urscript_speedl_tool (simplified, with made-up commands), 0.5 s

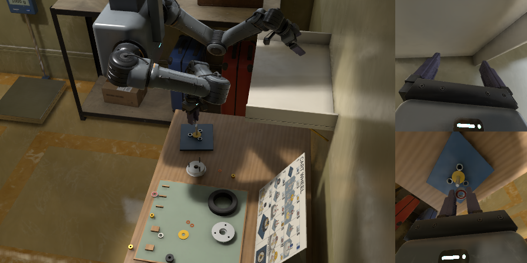R -43 1339 1493, 0 100 0, -66 0 -75, 26. L 425 997 1600, 65 71 27, -5 -31 95, 94. Base. Camera 1459, -1 69 73, 100 2 0

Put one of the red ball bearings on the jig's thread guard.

right: speedl(in_tool([0.022, -0.012, 0.045, 0.00, 0.00, 0.00]), a=5)
right: rq_move(209)
left: speedl(in_tool([0.000, 0.000, 0.000, 0.00, 0.00, 0.00]), a=5)
left: rq_move(0)
set_base([0.000, 0.000, 0.000])
